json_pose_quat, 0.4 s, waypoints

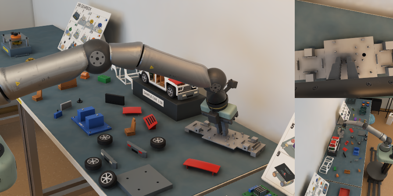R 784 -245 37, 36 11 -93, 29 -96 0, 12. Base. Camera -87 -1108 671, 50 77 -39, 84 -55 0
{"arm": {"position": [0.784, -0.245, 0.037], "rotation": [0.028, -0.971, -0.142, -0.189], "gripper": 0.012}, "base": [0.000, 0.000, 0.000]}

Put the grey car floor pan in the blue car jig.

{"arm": {"position": [0.768, -0.226, 0.111], "rotation": [0.028, -0.972, -0.140, -0.185], "gripper": 0.000}}
